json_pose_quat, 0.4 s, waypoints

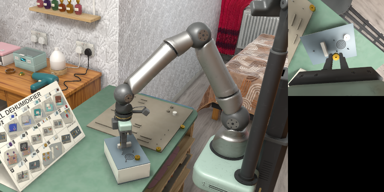R 410 287 140, 0 0 -100, -65 76 0, 21. Base. Camera -121 1188 921, 39 -79 -47, -88 -47 5
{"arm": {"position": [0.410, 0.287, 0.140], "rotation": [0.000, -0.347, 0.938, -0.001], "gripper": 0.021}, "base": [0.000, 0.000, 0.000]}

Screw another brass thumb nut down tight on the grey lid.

{"arm": {"position": [0.408, 0.291, 0.117], "gripper": 0.013}}
